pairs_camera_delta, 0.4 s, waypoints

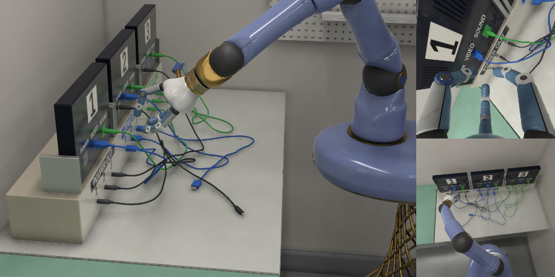R -146 -43 1519, -75 52 41, 63 75 20, 33, tips 0 -25 146, 21 12 147, -22 12 147. Base. Camera 1645, 1 -91 -42

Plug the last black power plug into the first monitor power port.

position x=+9 y=-3 z=-2 rotation rx=+0.2 ry=+0.4 rz=-0.2 grip=+1 thumb thumb_x=+0 thumb_y=+0 thumb_z=+0 index index_x=+0 index_y=+0 index_z=+0 middle middle_x=+0 middle_y=+0 middle_z=+0 | base forward=+0 left=+0 turn_left=+0.0
